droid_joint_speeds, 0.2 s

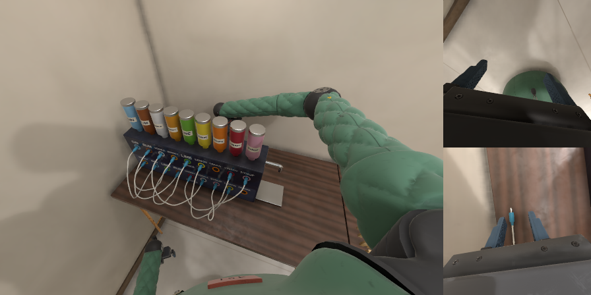R joints 77 33 -106 71 78 -94 164, 851 -331 888, -27 -42 -87, -85 52 0, 43. L joints -12 5 -6 81 4 -67 6, 439 243 429, 0 0 -100, 0 -100 0, 110. Torso joints 849. Base. Camera 139 -24 1609, 66 -19 -72, -28 -96 0

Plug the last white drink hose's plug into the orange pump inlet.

[-0.03, -0.02, 0.01, -0.04, 0.00, 0.01, 0.00, 0.61, 0.00, 0.00, 0.00, 0.00, 0.00, 0.00, 0.00, 0.00, -0.001, 0.000, 0.000, 0.00]
